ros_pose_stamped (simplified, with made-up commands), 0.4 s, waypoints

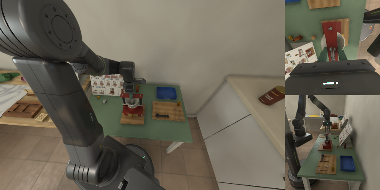R 148 -414 245, 0 0 -100, -42 91 0, 33. Base. Head -61 50. Camera -133 -69 776, 31 -56 -77, -88 -48 0
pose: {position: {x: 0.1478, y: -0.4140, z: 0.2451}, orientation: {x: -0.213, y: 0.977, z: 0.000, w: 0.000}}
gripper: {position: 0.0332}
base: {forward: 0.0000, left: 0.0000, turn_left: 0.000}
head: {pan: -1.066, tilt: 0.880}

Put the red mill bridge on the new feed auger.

pose: {position: {x: 0.1484, y: -0.4131, z: 0.2363}, orientation: {x: -0.213, y: 0.977, z: 0.000, w: 0.001}}
gripper: {position: 0.0234}
